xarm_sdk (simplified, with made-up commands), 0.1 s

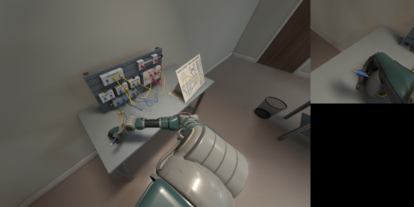R 492 -103 755, -9 43 -90, 98 19 -1, 2, tips 18 34 105, 19 58 106, 6 44 69, -10 41 61, -21 39 55. Base. Head -51 48. Camera 101 -65 1451, 42 -52 -74, -78 -63 0
arm.set_servo_cartesian([492.0, -103.4, 755.2, -179.6, -26.2, 101.0])
arm.set_gripper_position(18)
arm.move_thumb(18.1, 33.9, 105.4)
arm.move_index(18.5, 58.1, 106.3)
arm.move_middle(6.5, 43.7, 69.0)
arm.move_ring(-9.6, 40.7, 60.8)
arm.move_little(-20.5, 39.4, 54.9)
base.move(0.0, 0.0, 0.0)
head.move(-51.0, 47.9)

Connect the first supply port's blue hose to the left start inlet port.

arm.set_servo_cartesian([491.4, -103.6, 753.1, -179.5, -26.1, 100.9])
arm.set_gripper_position(0)
arm.move_thumb(18.3, 42.7, 101.6)
arm.move_index(19.7, 49.8, 102.5)
arm.move_middle(6.6, 43.7, 67.0)
arm.move_ring(-9.6, 40.8, 58.3)
arm.move_little(-20.6, 39.6, 53.3)
base.move(-0.1, 0.0, 0.0)
